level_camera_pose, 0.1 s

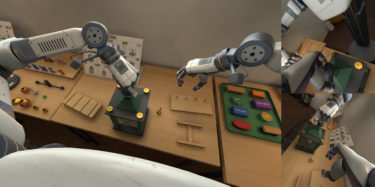R 193 388 312, -1 100 0, -87 -1 49, 42, tips 15 18 124, 23 75 126, 6 75 125, -10 40 66, -21 39 60. L -55 400 294, 6 99 12, -72 -4 69, 30, tips 17 -17 108, 17 -78 108, 6 -45 63, -10 -43 56, -22 -42 52. Base. Head 14 55. Camera 1451, 0 82 57, 100 0 0
R548597328499600500413499549042t500500500i500500500m500500500r500500500l500500500 L486600324506599512428496569030t500500500i500500500m500500500r500500500l500500500 B500500500 E500500

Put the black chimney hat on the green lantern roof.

Rt500501500r500500499l500500499 L486601324506599512428496569015t500483495i502518494
